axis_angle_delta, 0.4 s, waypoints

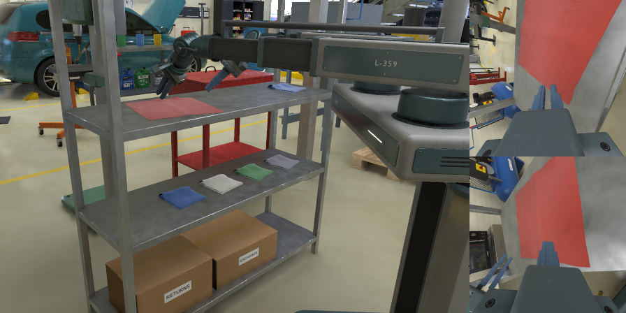R 567 -459 1034, 71 3 -71, -69 -21 -70, 0. L 715 -319 1033, 46 -53 -71, -66 33 -68, 9. Camera 447 947 1280, 1 -94 -34, -100 -2 3

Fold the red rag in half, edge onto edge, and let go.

right position: 7.0 -4.3 -2.3; rotation: -0.84 0.53 0.07 18.9; gripper: 4.3
left position: -3.4 -2.2 -2.5; rotation: -0.21 0.76 0.61 29.8; gripper: 4.3
